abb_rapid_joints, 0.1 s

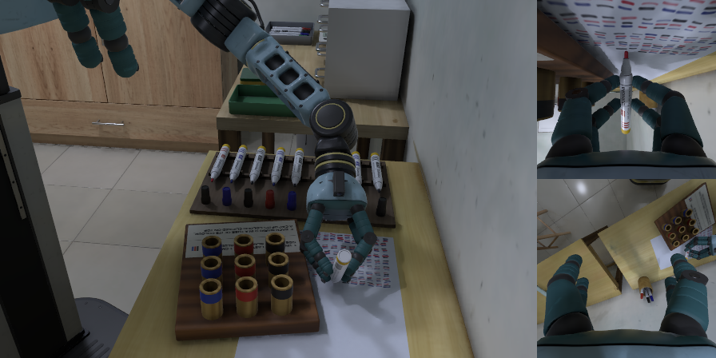R joints 92 37 -65 78 86 -115 -49, 536 -221 1138, 0 0 -100, 0 100 0, 112, tips 19 -66 131, 19 66 131, -19 66 131, -19 -66 131. L joints 43 26 -58 54 110 -37 -165, 623 94 798, 42 -71 -56, 86 51 0, 11, tips 19 13 130, 19 -14 130, -19 -14 130, -19 13 130. Torso joints 724. Base. Camera 822 -383 1241, -47 72 -51, 84 55 0
T_ROB_R: MoveAbsJ [91.6,36.6,-65.2,78.0,85.6,-115.4,-49.3], vmax, fine, tool0;
T_ROB_R: g_MoveTo 111.7;
T_ROB_R: Set_thumb [18.6,-65.9,131.2];
T_ROB_R: Set_index [18.6,65.7,131.2];
T_ROB_R: Set_middle [-18.6,65.7,131.2];
T_ROB_R: Set_ring [-18.6,-65.7,131.2];
T_ROB_L: MoveAbsJ [43.0,26.1,-58.0,53.6,109.6,-36.7,-164.8], vmax, fine, tool0;
T_ROB_L: g_MoveTo 11.0;
T_ROB_L: Set_thumb [18.5,13.0,130.1];
T_ROB_L: Set_index [18.6,-14.3,130.4];
T_ROB_L: Set_middle [-18.6,-14.3,130.4];
T_ROB_L: Set_ring [-18.6,13.1,130.4];
Set_torso [724.4];
Set_base [0.0,0.0,0.0];

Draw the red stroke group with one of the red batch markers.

T_ROB_L: MoveAbsJ [42.6,26.4,-58.2,54.7,109.2,-36.1,-164.2], vmax, fine, tool0;
T_ROB_L: g_MoveTo 0.0;
T_ROB_L: Set_thumb [18.5,4.0,127.0];
T_ROB_L: Set_index [18.6,1.0,123.8];
T_ROB_L: Set_middle [-18.6,1.5,123.6];
T_ROB_L: Set_ring [-18.6,-1.4,124.5];
Set_base [0.1,-0.1,0.0];
